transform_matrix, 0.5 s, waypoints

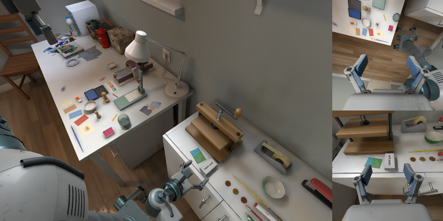R 415 -177 75, 90 -16 -42, -18 -98 -2, 80. L 317 399 506, 0 0 -100, 0 -100 0, 96. Base. Camera 187 -251 752, 45 44 -78, 65 -76 -5
right matrix: 0.407 -0.182 0.895 0.415 -0.097 -0.983 -0.156 -0.177 0.908 -0.023 -0.418 0.075; gripper: 0.080
left matrix: 1.000 0.000 -0.002 0.317 0.000 -1.000 -0.002 0.399 -0.002 0.002 -1.000 0.506; gripper: 0.096
base: 0.000 0.000 0.000

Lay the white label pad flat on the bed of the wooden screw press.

right matrix: 0.411 -0.211 0.887 0.416 -0.102 -0.977 -0.185 -0.179 0.906 -0.015 -0.423 0.075
left matrix: 1.000 0.000 -0.002 0.317 0.000 -1.000 -0.001 0.399 -0.002 0.001 -1.000 0.506
